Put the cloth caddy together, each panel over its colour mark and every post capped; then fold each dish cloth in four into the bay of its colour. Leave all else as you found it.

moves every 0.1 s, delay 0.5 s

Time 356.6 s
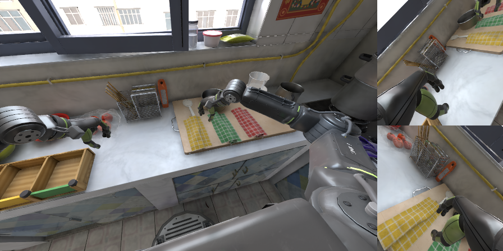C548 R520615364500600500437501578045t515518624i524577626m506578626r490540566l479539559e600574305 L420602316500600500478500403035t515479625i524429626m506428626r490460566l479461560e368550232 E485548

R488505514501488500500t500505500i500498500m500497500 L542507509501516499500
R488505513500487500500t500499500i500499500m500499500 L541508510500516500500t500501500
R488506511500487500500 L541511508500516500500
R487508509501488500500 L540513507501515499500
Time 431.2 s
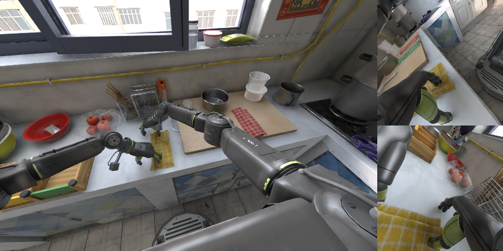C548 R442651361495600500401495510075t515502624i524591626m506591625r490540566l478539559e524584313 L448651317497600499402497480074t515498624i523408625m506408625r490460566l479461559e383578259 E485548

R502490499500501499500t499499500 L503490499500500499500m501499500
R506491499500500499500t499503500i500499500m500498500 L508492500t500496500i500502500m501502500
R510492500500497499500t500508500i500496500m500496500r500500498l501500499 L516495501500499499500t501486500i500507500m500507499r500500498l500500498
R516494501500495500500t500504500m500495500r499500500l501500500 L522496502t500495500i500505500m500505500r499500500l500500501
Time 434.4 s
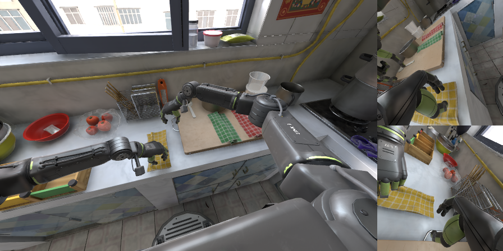C548 R479625364500600500401500514044t515517624i524576625m506576625r490540566l479539560e566570321 L463644315501600500426500433023t515473624i523434625m506434625r490460566l479461560e383577259 E485548

R508495499 L494502497501482500500t500496500m500504500e502509496
L494502497501482500500t500496500i500502500
R500499499 L494502497501483500500t501493498i500503499m500503499r500500499l500500499
L494503496500483500500t500497500i500504500m500504500
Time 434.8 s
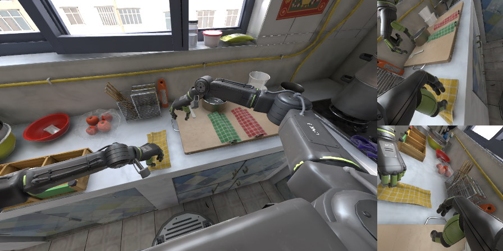C548 R491618364500600500403500525044t515517624i524576625m506576625r490540566l479539560e577566319 L460643313500600500446500416014t515469624i523439625m506439625r490460566l479461560e381581254 E485548

L494502496500483500500t500497500i500504500m500504500
L495502496500483500500i500504500m500504500
L495502496501484501500t500497500i500504500m500504500r500500501
L495503496501486501500t500497500l501500501
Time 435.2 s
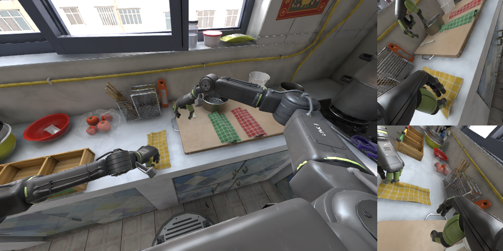C548 R493617364500600500404500526044t515517624i524576625m506576625r490540566l479539560e579566318 L457645312500600501470501405005t515464624i523443625m506443625r490460566l478461560e382586252 E485548

L497504498500490500500t500497500
L499505499500495500500t500499500
L500506500t501488495i498507497m500506497r500500498l500500498
L500506500t503476489i496513494m499512493r500500497
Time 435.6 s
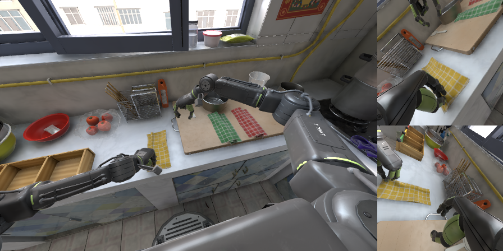C548 R493617364500600500403500526044t515517624i524576625m506576625r490540566l479539560e579566318 L455646311500600501494501400000t515461624i524448625m506448625r490460566l478461559e384591251 E485548

L500505501t504468483i495517492m498516491l500500497
L499504502r500500497l501500497
L498502506i496517492m498513492r500500497
L497500509r500500497l501499498e500495506
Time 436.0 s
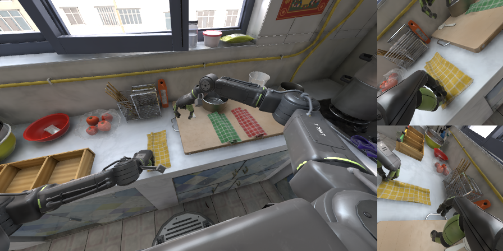C548 R493617364500600500403500526044t515517624i524576625m506576625r490540566l479539560e579566318 L454649311500600502504502400000t515458623i523450625m506450625r490460565l479461559e386594251 E485548

L497498511m498513492r500500497l500500498
L496499512l500500498
L497499511r499500497l500500498
L497499511l500499498
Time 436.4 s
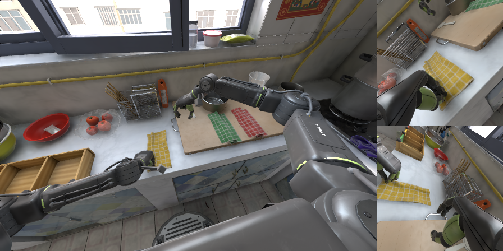C548 R493617364500600500403500526044t515517624i524576625m506576625r490540566l479539560e579566318 L453651312500600502504502400000t516455623i524451625m506453624r491460562l479461556e386594251 E485548

L497499511r500499498
L497499511l500499499
L497498511r500499499l500499499
L497499511r499499499l500499499
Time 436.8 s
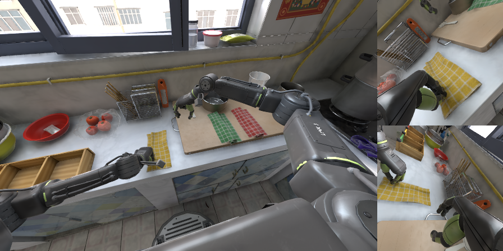C548 R493617364500600499403500526044t515517624i524576625m506576625r490540566l479539560e579566318 L452650318500600502504502400000t516455623i523450625m506453624r490460558l479460553e387592253 E485548

L497499511r499499499l500499499
L497499511r500499499
L497499512r500498499
L498499511
